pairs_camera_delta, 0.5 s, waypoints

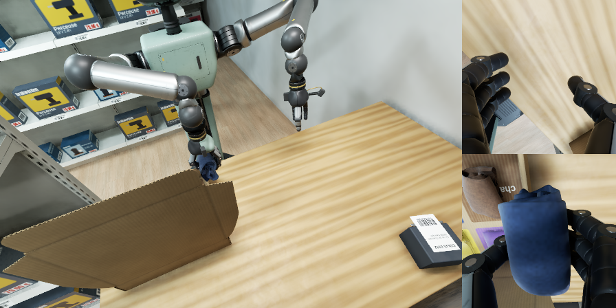R -91 42 798, 13 69 71, 93 -34 15, 35, tips 0 -27 145, 23 27 147, 0 26 146, -23 26 147. L 287 -135 864, 24 78 57, -30 62 -72, 68, tips 0 44 145, 23 -42 147, 0 -42 147, -23 -42 147. Base. Camera 805, -12 -66 -74

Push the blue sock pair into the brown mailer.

R: position x=+0 y=+0 z=+0 grip=-1 thumb thumb_x=+0 thumb_y=+1 thumb_z=+0 index index_x=+0 index_y=+0 index_z=+0 middle middle_x=+0 middle_y=-1 middle_z=+0 ring ring_x=+0 ring_y=+0 ring_z=+0 | L: position x=+0 y=+0 z=+0 grip=+1 thumb thumb_x=+0 thumb_y=+0 thumb_z=+0 index index_x=+0 index_y=+0 index_z=+0 middle middle_x=+0 middle_y=+0 middle_z=+0 ring ring_x=+0 ring_y=+0 ring_z=+0 | base forward=+0 left=-19 turn_left=+0.0
